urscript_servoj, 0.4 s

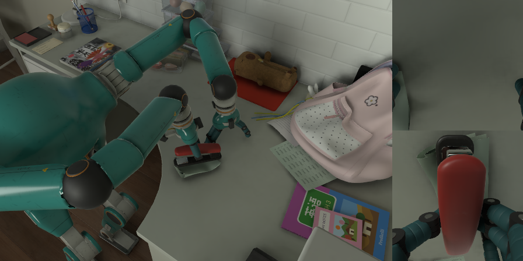R joints 145 12 -81 83 96 -76 -39, 399 245 80, 16 20 -97, -78 62 0, 16, tips 0 -16 144, 12 15 145, -12 19 146. L joints -15 110 49 120 -83 78 100, 432 380 22, 10 6 -99, 54 84 10, 126, tips 0 75 145, 12 -74 147, -12 -75 146. Torso joints 269. Camera 754 -259 829, -40 56 -73, 82 57 -1
servoj([2.5261, 0.2140, -1.4059, 1.4439, 1.6746, -1.3256, -0.6775]) # right
rq_move(223) # right
set_thumb([0.000, -0.016, 0.144]) # right
set_index([0.012, 0.015, 0.145]) # right
set_middle([-0.012, 0.019, 0.146]) # right
servoj([-0.2549, 1.9279, 0.8560, 2.0993, -1.4532, 1.3693, 1.7410]) # left
rq_move(0) # left
set_thumb([0.000, 0.075, 0.145]) # left
set_index([0.012, -0.074, 0.147]) # left
set_middle([-0.012, -0.075, 0.146]) # left
set_torso([0.269])

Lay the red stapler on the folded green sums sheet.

servoj([2.5011, 0.1940, -1.4465, 1.4444, 1.6514, -1.2814, -0.6711]) # right
rq_move(253) # right
set_thumb([0.000, 0.001, 0.136]) # right
set_index([0.012, 0.000, 0.138]) # right
set_middle([-0.012, 0.000, 0.139]) # right
servoj([-0.2588, 1.9319, 0.8512, 2.1063, -1.4681, 1.3645, 1.7509]) # left
rq_move(1) # left
set_index([0.012, -0.073, 0.147]) # left
set_middle([-0.012, -0.074, 0.147]) # left
